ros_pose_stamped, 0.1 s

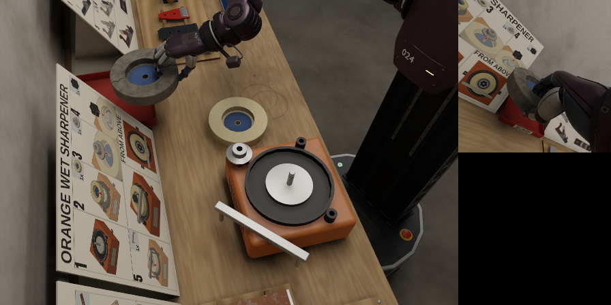R 583 -291 1027, 33 -17 -93, 82 -44 37, 28, tips 13 19 104, 17 60 106, 4 59 106, -10 65 102, -23 56 91. Base. Camera 841 322 1676, -32 -47 -82, -84 54 2
pose: {position: {x: 0.5833, y: -0.2911, z: 1.0272}, orientation: {x: 0.843, y: 0.504, z: 0.100, w: 0.161}}
gripper: {position: 0.0283}
thumb: {thumb_x: 0.0132, thumb_y: 0.0191, thumb_z: 0.1042}
index: {index_x: 0.0175, index_y: 0.0605, index_z: 0.1056}
middle: {middle_x: 0.0037, middle_y: 0.0594, middle_z: 0.1057}
ring: {ring_x: -0.0100, ring_y: 0.0647, ring_z: 0.1023}
little: {little_x: -0.0227, little_y: 0.0558, little_z: 0.0915}
base: {forward: 0.0000, left: 0.0000, turn_left: 0.000}

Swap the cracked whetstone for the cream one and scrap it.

pose: {position: {x: 0.6056, y: -0.3383, z: 1.0265}, orientation: {x: 0.872, y: 0.447, z: 0.093, w: 0.176}}
gripper: {position: 0.0130}
thumb: {thumb_x: 0.0152, thumb_y: 0.0514, thumb_z: 0.0912}
index: {index_x: 0.0175, index_y: 0.0413, index_z: 0.0993}
middle: {middle_x: 0.0040, middle_y: 0.0500, middle_z: 0.1021}
ring: {ring_x: -0.0099, ring_y: 0.0576, ring_z: 0.1015}
little: {little_x: -0.0228, little_y: 0.0557, little_z: 0.0915}
base: {forward: -0.0002, left: 0.0001, turn_left: 0.000}
